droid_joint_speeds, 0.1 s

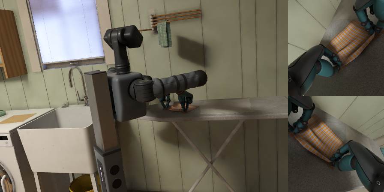R joints 93 15 -101 101 -126 66 -106, 464 66 906, 1 0 -100, 93 37 1, 0, tips 14 39 125, 24 50 126, 7 52 126, -10 43 56, -22 42 51. L joints 109 69 -120 129 51 -61 75, 424 220 903, 0 0 -100, -100 -4 0, 0, tips 14 -40 123, 25 -50 125, 6 -59 123, -10 -43 56, -22 -42 51. Torso joints 694. Camera -455 -1115 1357, 47 86 -22, 86 -50 -12

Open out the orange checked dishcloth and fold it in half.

[0.01, 0.02, 0.00, 0.07, -0.01, 0.03, 0.04, 0.99, -0.006, -0.116, 0.023, 0.018, 0.100, 0.021, 0.004, 0.094, 0.016, 0.000, -0.006, 0.021, -0.006, -0.003, 0.017, 0.00, 0.05, 0.00, 0.06, -0.02, -0.03, 0.01, 0.98, -0.005, 0.100, 0.020, 0.013, -0.101, 0.024, 0.000, -0.051, 0.013, 0.001, 0.006, 0.016, -0.002, 0.003, 0.016, 0.000]
